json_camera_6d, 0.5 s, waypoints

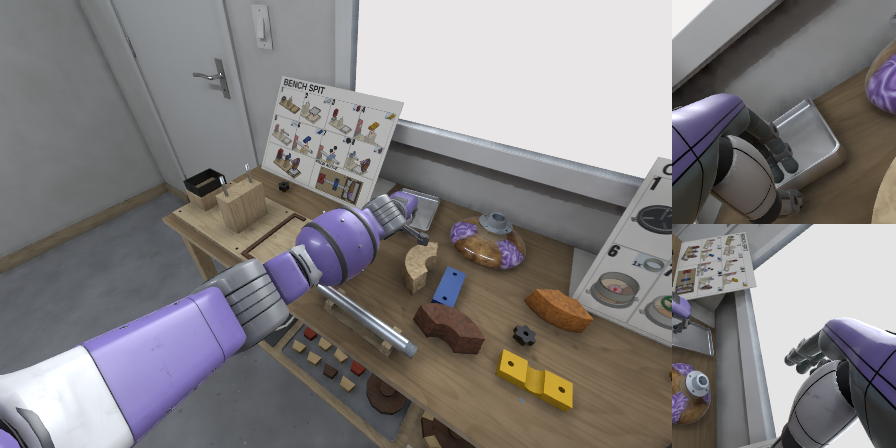R 446 -85 251, 21 43 88, -42 -77 48, 96, tips 15 -12 123, 21 106 124, 4 106 125, -13 107 122. L 178 0 722, 18 47 86, -43 82 -37, 15, tips 16 -33 124, 24 -62 125, 6 -62 125, -10 -40 66. Base. Head 17 42. Camera 499, 0 -75 -66
{"right": {"position": [0.446, -0.085, 0.251], "rotation": [-0.883, 0.468, -0.022, -0.422, -0.772, 0.475], "gripper": 0.096, "thumb": [0.015, -0.012, 0.123], "index": [0.021, 0.106, 0.124], "middle": [0.004, 0.106, 0.125], "ring": [-0.013, 0.107, 0.122]}, "left": {"position": [0.178, 0.000, 0.722], "rotation": [0.885, 0.308, -0.350, -0.431, 0.825, -0.366], "gripper": 0.015, "thumb": [0.016, -0.033, 0.124], "index": [0.024, -0.062, 0.125], "middle": [0.006, -0.062, 0.125], "ring": [-0.010, -0.040, 0.066]}, "base": [0.000, 0.000, 0.000], "head": [0.292, 0.726]}

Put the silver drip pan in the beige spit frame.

{"right": {"position": [0.446, -0.086, 0.251], "rotation": [-0.883, 0.469, -0.022, -0.421, -0.771, 0.477], "gripper": 0.096, "thumb": [0.015, -0.012, 0.123], "index": [0.021, 0.106, 0.124], "middle": [0.004, 0.106, 0.125], "ring": [-0.013, 0.107, 0.122]}, "left": {"position": [0.178, 0.001, 0.722], "rotation": [0.886, 0.307, -0.348, -0.430, 0.825, -0.367], "gripper": 0.006, "thumb": [0.015, -0.037, 0.124], "index": [0.023, -0.058, 0.125], "middle": [0.006, -0.057, 0.125], "ring": [-0.010, -0.040, 0.066]}, "base": [0.000, 0.000, 0.000], "head": [0.292, 0.726]}
